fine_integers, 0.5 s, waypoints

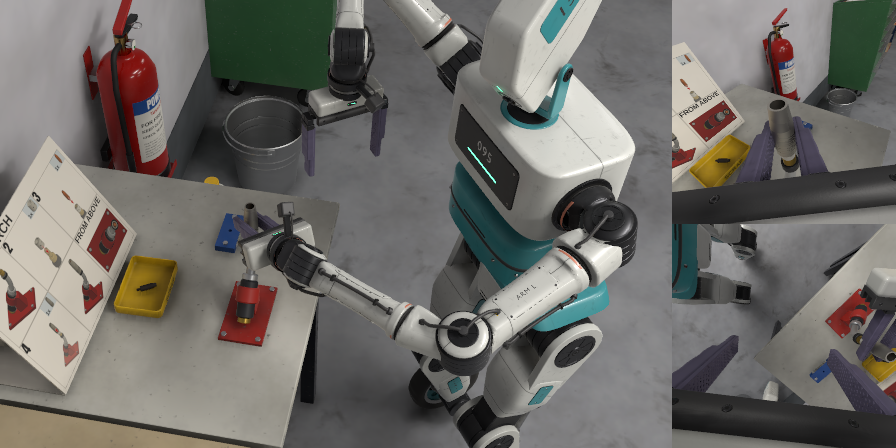R 345 -170 320, 0 0 -100, 100 3 0, 128. L 538 -184 209, 9 -90 -42, -99 -10 0, 26. Base. Camera 915 984 1516, -30 -61 -73, -91 41 3
34520,-16991,32012,21877,22513,-7,12753,53769,-18433,20855,16100,-14548,10286,2568,0,0,0

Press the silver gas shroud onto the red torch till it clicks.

34516,-16969,31990,21877,22513,-6,12753,53765,-18421,19617,16097,-14551,10285,0,-7,1,-2
